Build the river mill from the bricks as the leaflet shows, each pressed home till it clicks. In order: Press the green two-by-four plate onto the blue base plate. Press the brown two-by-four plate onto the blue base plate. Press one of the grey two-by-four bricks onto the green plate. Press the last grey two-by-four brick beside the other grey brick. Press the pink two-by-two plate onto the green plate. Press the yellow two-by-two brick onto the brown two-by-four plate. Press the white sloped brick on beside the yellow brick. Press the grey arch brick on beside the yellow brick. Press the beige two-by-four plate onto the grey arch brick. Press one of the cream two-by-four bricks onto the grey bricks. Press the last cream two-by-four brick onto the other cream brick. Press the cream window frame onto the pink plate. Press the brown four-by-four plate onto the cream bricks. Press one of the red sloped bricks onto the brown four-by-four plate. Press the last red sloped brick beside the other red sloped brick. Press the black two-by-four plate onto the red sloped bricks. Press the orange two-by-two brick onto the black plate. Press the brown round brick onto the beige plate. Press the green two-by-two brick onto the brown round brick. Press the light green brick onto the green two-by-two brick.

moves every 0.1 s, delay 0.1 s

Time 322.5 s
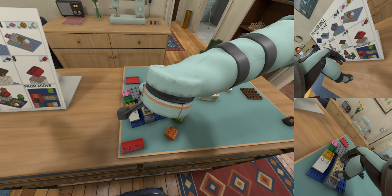C550 R501577305499600502480498598036t512515605i518563605m503563605e578517296 L410553287499600500574501433044t512489604i518433605m503433605e373519220 E491532

Rm501502502
Ri501501501
hold
R502509500499500500500
R501509500498500501500
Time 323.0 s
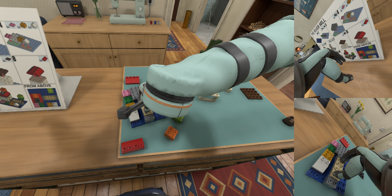C550 R501577305499600502480498598036t513515605i518564606m504563605e578517296 L410553287499600500574501433044t512489604i518433605m503433605e373519220 E491532

R501509500498500502500
Rt500498500i499500499
R501508499498500501500m500503502
R501508499498500501500
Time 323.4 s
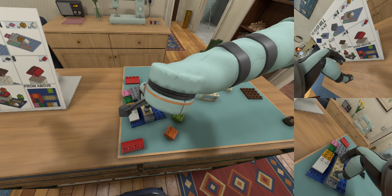C550 R501577305497600500480499598036t513515605i518564606m504563605e579518296 L410553287499600500574501433044t512489604i518433605m503433605e373519220 E491532

R502508499498499501500m500504502
R502508499
R502508499498500501500
hold
